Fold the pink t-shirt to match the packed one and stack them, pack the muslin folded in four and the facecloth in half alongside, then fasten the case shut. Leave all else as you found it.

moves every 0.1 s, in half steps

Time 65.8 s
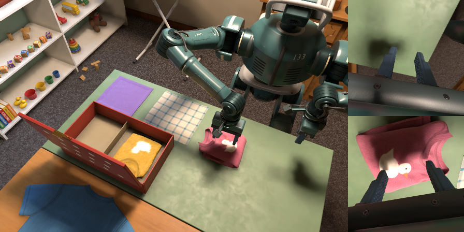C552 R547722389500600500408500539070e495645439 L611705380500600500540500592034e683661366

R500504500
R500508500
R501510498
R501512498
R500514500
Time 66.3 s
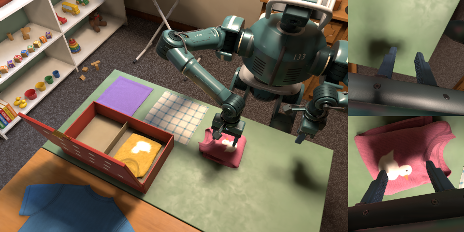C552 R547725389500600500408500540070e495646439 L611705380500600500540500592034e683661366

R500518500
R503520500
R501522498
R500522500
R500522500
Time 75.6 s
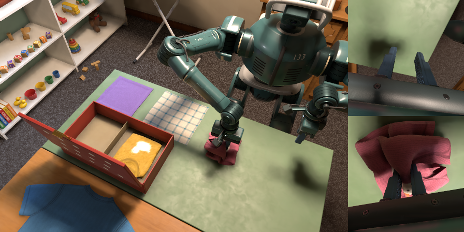C552 R547734389500600500408500539016e496650436 L611705380500600500540500592034e683660366

R499482502
R502478501
R502472501500500500504
R500470500
R498468499
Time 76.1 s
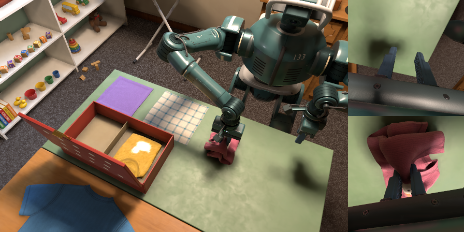C552 R547728389500600500408500539015e496647438 L611704380500600500540500592034e683660366

R498466499500498500500
R497466500500496500500
R496468499500496500500
R493472499500496500500
R493476499500494500500
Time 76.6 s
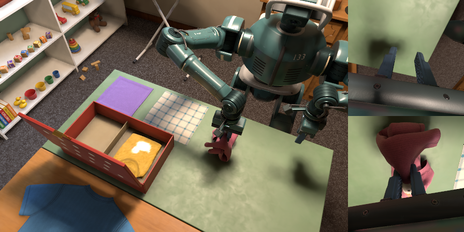C552 R546719389500600499407500537015e495644440 L611704380500600500540500592034e683660366

R494480501
R496484499502498501500
R497488497500498500500
R498490499500498500500
R497494500
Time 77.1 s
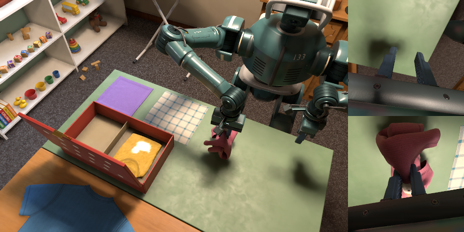C552 R545715389500600500406500534015e495643442 L611705380500600500540500592034e683660366

hold
hold
hold
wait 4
R496494499500496500500
R493490499500494500500
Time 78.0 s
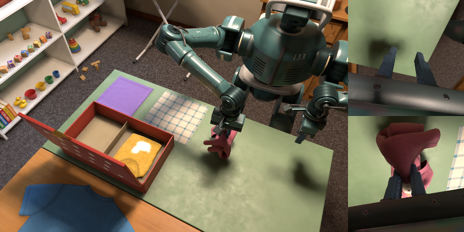C552 R545714389500600500406500533015e494643442 L611705380500600500540500592034e683660366

R490486500500494500500
R488486498500494500500
R487484497500494500500
R487482497500492500500
R486482499500492500500e498490512
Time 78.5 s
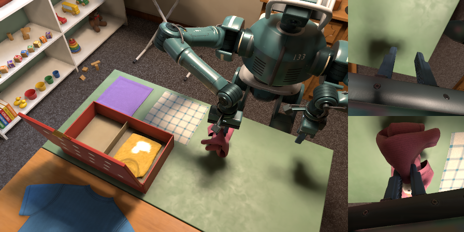C552 R541710388500600500404500527015e493642444 L611705380500600500540500592034e683660366

R484480500500492500500
R483478499500490500500
R480478497500488500500
R477478497500488500500
R477476497500488500500
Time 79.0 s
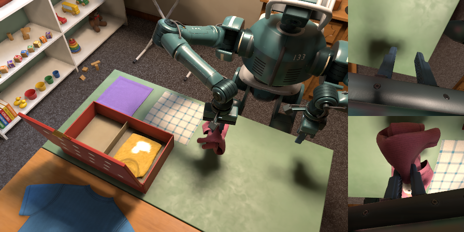C552 R536705388500600500402500518015e492641448 L611705380500600500540500592034e683660366

R474476497500486500500
R471478497500484500500
R470480496500484500500
R467484497500482500500
R464488497500480500500
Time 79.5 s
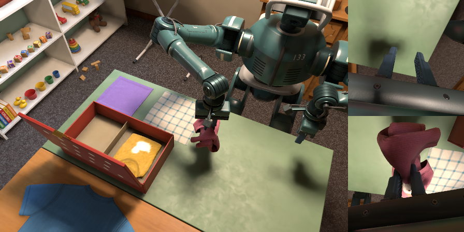C552 R528699387500600500400500504015e490641451 L611705380500600500540500592034e683660366

R460488496500478500500
R458490495500476500500
R457490493500476500500
R455490495500474500500
R453490495500474500500
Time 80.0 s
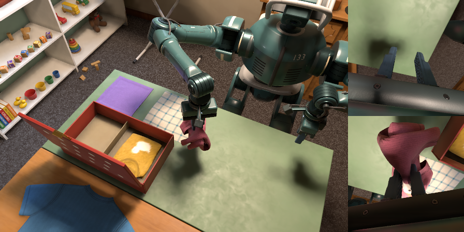C552 R517696385500600500402500482015e487643454 L611705380500600500540500592034e683660366

R451492494500474500500
R451494494500472500500e495502509
R451494494500472500500
R450494496500474500500
R450496496500474500500
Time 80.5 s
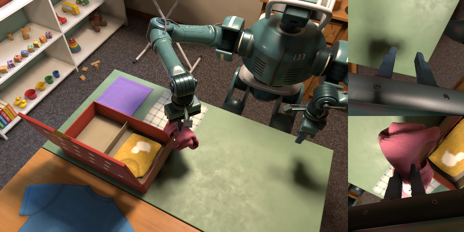C552 R503694384500600500409501459015e485645457 L611705380500600500540500592034e683660366

R450496496499474502500
R451498497499474502500
R453498498500474500500
R453500498500474500500
R454504499500476500500
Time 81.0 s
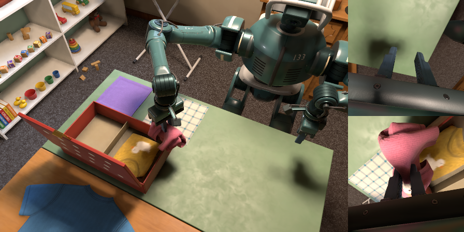C552 R490694383500600500422500438015e484648458 L611705380500600500540500592034e683660366

R456508501500478500500
R459510500500480500500
R460512502500480500500
R463512501500482500500
R466512501499482502500
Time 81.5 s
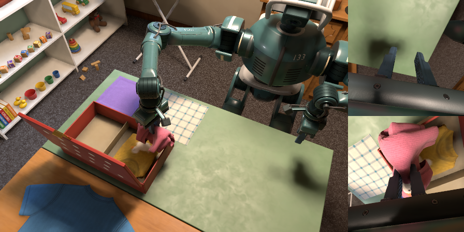C552 R479697384500600501434501424015e483650458 L611705380500600500540500592034e683660366

R468512502499484502500
R470514502500486500500
R472514500500486500500
R476512501500488500500
R478510502500490500500
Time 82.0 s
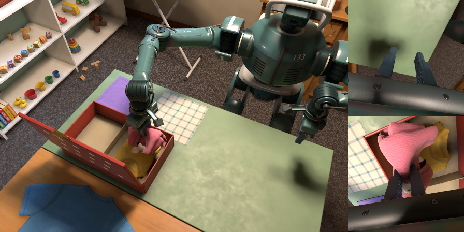C552 R471700384500600500445500416015e482653458 L611705380500600500540500592034e683660366

R479510501500490500504
R480510502500490500500
R483510502500490500500
R483508502500492500500
R486508502500492500500
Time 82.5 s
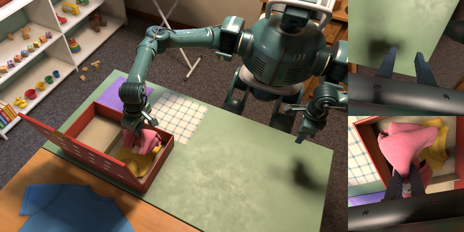C552 R466703384500600500452500412014e482654457 L611705380500600500540500592034e683660366

R487508500500494500500
R492504501500496500500
hold
hold
hold
R500500500
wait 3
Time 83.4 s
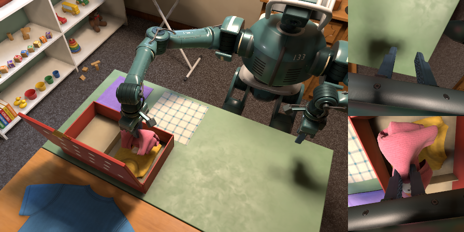C552 R464704385500600500455500411014e482655457 L611705380500600500540500592034e683660366

R500504500e502492501
R500506500e500496503
R500508500e499502502
R500510500
R500512500
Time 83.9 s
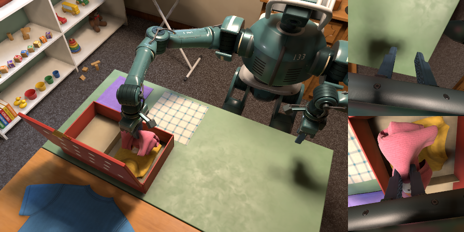C552 R464705385500600500455500411014e482655457 L611705380500600500540500592034e683660366

R500512500
R500516500
R500518500
R500518500
R499520502
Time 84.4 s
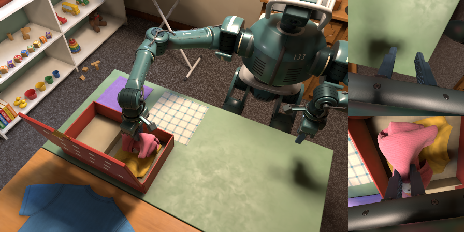C552 R464710385500600500455500411014e481657458 L611705380500600500540500592034e683660366

R500522500
R500524500
R500524500
R500524500
R498524496
